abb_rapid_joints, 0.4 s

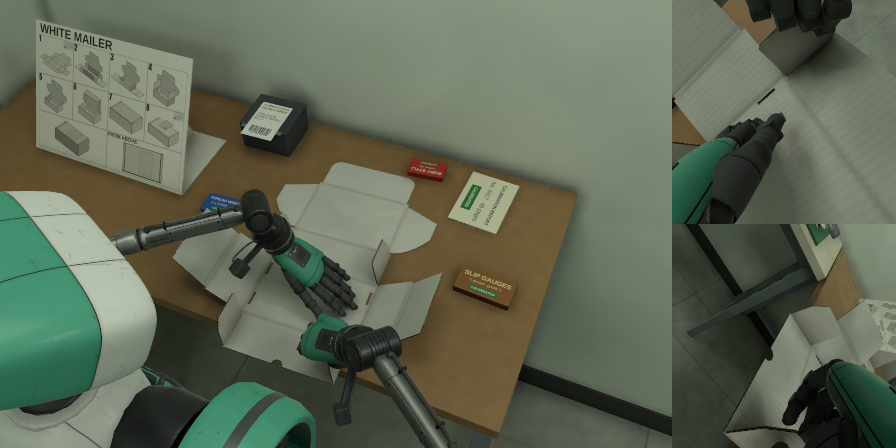R joints 24 60 -51 124 65 -46 -52, 363 -107 45, 37 1 -93, -6 100 -1, 7, tips 18 30 106, 18 62 108, 6 43 74, -10 40 66, -21 39 60. L joints 51 23 -64 80 65 -70 -41, 477 27 12, 4 25 -97, -7 97 24, 32, tips 56 -104 74, 27 -143 97, 4 -157 96, -17 -145 97, -40 -123 85. Torso joints 345. Base. Camera -136 -429 1094, 56 33 -76, 44 -90 -6
T_ROB_R: MoveAbsJ [24.0,59.9,-50.8,124.0,65.3,-46.4,-52.5], vmax, fine, tool0;
T_ROB_R: g_MoveTo 7.1;
T_ROB_R: Set_thumb [17.7,30.4,106.3];
T_ROB_R: Set_index [17.9,61.6,108.0];
T_ROB_R: Set_middle [6.4,43.4,74.3];
T_ROB_R: Set_ring [-9.7,40.3,66.2];
T_ROB_R: Set_little [-21.4,39.3,59.6];
T_ROB_L: MoveAbsJ [51.2,22.8,-63.7,79.8,64.5,-70.3,-41.1], vmax, fine, tool0;
T_ROB_L: g_MoveTo 31.6;
T_ROB_L: Set_thumb [55.6,-103.6,74.4];
T_ROB_L: Set_index [26.8,-143.2,97.0];
T_ROB_L: Set_middle [4.0,-157.2,96.5];
T_ROB_L: Set_ring [-17.3,-144.8,97.4];
T_ROB_L: Set_little [-40.2,-123.0,84.8];
Set_torso [344.7];
Set_base [0.0,0.0,0.0];

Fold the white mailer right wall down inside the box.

T_ROB_R: MoveAbsJ [24.1,59.9,-50.7,123.8,65.4,-46.4,-52.6], vmax, fine, tool0;
T_ROB_R: g_MoveTo 0.0;
T_ROB_R: Set_thumb [17.7,35.5,106.3];
T_ROB_R: Set_index [18.8,53.4,108.0];
T_ROB_R: Set_middle [6.4,43.5,74.2];
T_ROB_R: Set_ring [-9.5,40.3,66.2];
T_ROB_R: Set_little [-21.1,38.7,58.9];
T_ROB_L: MoveAbsJ [51.8,21.9,-64.5,78.6,63.8,-71.3,-40.8], vmax, fine, tool0;
T_ROB_L: g_MoveTo 16.5;
T_ROB_L: Set_thumb [55.8,-103.5,74.4];
T_ROB_L: Set_index [26.7,-143.3,96.5];
T_ROB_L: Set_middle [4.9,-148.7,107.2];
T_ROB_L: Set_ring [-17.2,-145.0,97.3];
T_ROB_L: Set_little [-40.1,-122.7,85.0];
Set_base [0.2,0.1,0.0];
